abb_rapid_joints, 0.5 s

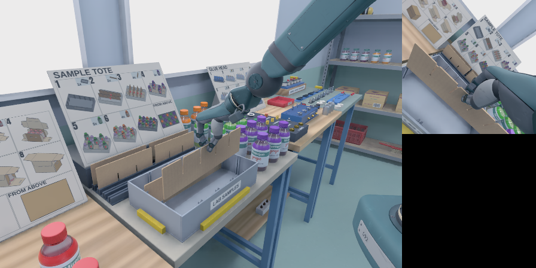R joints 40 6 133 -3 -5, 426 -292 136, 5 -12 -99, 81 -58 11, 0, tips 15 41 123, 20 53 125, 5 53 125. Torso joints 610. Base. Camera 438 308 412, 1 -93 -37, -100 -2 3
MoveAbsJ [40.0,6.4,133.1,-2.8,-5.5], vmax, fine, tool0;
g_MoveTo 0.0;
Set_thumb [15.5,41.3,123.4];
Set_index [20.0,53.0,124.9];
Set_middle [5.4,53.1,124.7];
Set_torso [609.8];
Set_base [0.0,0.0,0.0];

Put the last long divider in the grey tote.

MoveAbsJ [40.1,8.1,133.1,-3.9,-5.5], vmax, fine, tool0;
Set_thumb [18.2,69.4,109.3];
Set_index [19.6,33.3,114.9];
Set_middle [5.1,43.2,119.6];
